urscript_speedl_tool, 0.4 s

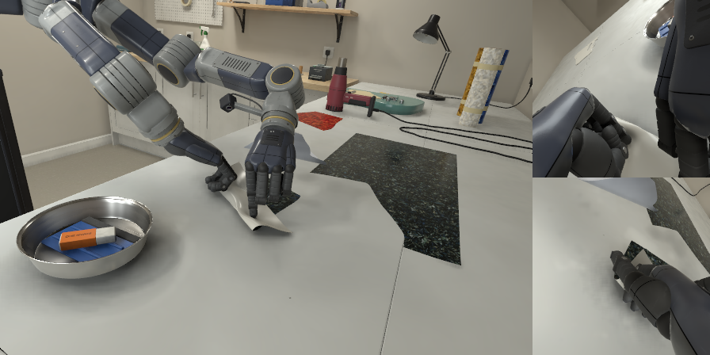R -103 290 546, 2 100 1, 87 -2 50, 0, tips 64 96 80, 22 69 99, 5 68 103, -13 67 99, -30 60 86. L 6 269 461, -3 97 -22, 17 22 96, 0, tips 21 -44 80, 17 -50 125, 6 -43 75, -10 -40 66, -22 -39 60. Camera 282, 4 41 91, 100 -9 0

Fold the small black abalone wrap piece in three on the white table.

speedl(in_tool([-0.009, 0.000, -0.016, 0.00, 0.00, 0.00]), a=5) # right
rq_move(255) # right
set_thumb([0.000, 0.000, 0.000]) # right
set_index([0.000, 0.000, 0.000]) # right
set_middle([0.000, 0.005, 0.002]) # right
set_ring([0.000, 0.000, 0.000]) # right
set_little([0.000, 0.000, 0.000]) # right
speedl(in_tool([0.001, 0.001, -0.001, 0.00, 0.00, 0.00]), a=5) # left
rq_move(255) # left
set_thumb([0.000, 0.000, 0.000]) # left
set_index([0.000, 0.000, 0.000]) # left
set_middle([0.000, 0.000, 0.000]) # left
set_ring([0.000, 0.000, 0.000]) # left
set_little([0.000, 0.000, 0.000]) # left
